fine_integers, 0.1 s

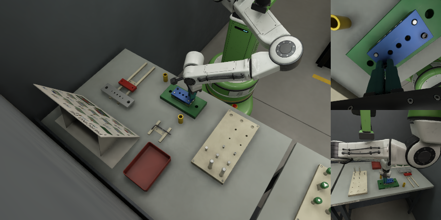R 587 44 76, 0 0 -100, -51 -86 0, 8. Base. Camera 1148 390 993, -39 -37 -85, -61 79 -6
58717,4444,7636,-30271,8349,-20,774,0,0,0

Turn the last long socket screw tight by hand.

58731,4453,7605,-29795,9922,-20,2274,-9,-2,1
